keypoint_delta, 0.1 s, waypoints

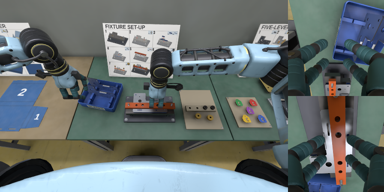R 53 463 262, 0 100 1, -7 1 -100, 33, tips 18 -25 131, 19 25 131, -19 24 131, -19 -24 131. L -270 410 271, 0 100 1, 0 -1 100, 25, tips 19 20 131, 19 -20 131, -19 -20 131, -19 21 131. Base. Head 0 58. Camera 587, 0 85 53, 100 0 0

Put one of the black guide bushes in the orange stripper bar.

R545496504499500494496499504t500501500i500499500m500499500r500500500 L500500500500499505500499496i500499500m500500500r500500500 B500500500 E501500
